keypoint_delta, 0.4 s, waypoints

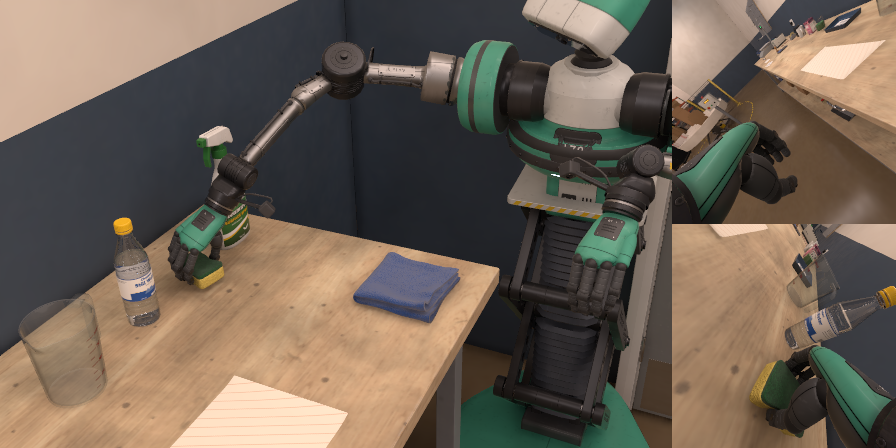R -332 831 1287, -23 96 14, -61 -3 -80, 48, tips 16 13 125, 21 76 125, 4 76 125, -13 73 122, -27 73 109. L 341 700 947, -8 99 -11, 61 14 78, 28, tips 14 -25 124, 21 -68 126, 4 -68 126, -12 -69 121, -27 -71 109. Camera 859, -3 50 87, 100 6 0

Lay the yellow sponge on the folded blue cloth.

R515460496495501490510502512t499504500i500499500m500498499r500497500l500500500 L500500500504500504498499497t500500500i500500500m500500500r500500500l500500500
